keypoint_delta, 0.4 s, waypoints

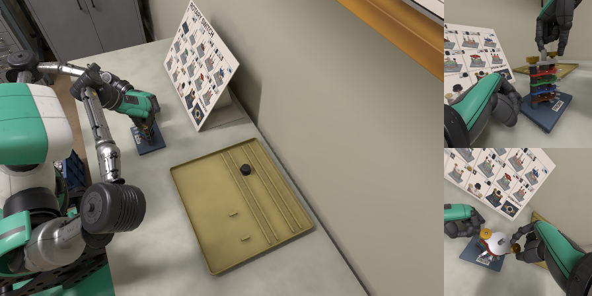R -231 675 569, 0 100 0, 94 0 33, 1, tips 1 35 125, 29 58 125, 6 45 69, -10 42 61, -21 41 56. L -239 782 668, 38 67 -63, -87 49 0, 0, tips 21 -44 80, 18 -45 124, 6 -43 74, -10 -40 67, -22 -39 60. Base. Camera 806, 2 82 58, 100 -2 0

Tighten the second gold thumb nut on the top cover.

R500499499505501503496501500t511505499i495494498m500500500r500500500l500500500 L500499499500502502500502502t500500501i499498501r500500500l500500501 B500500500
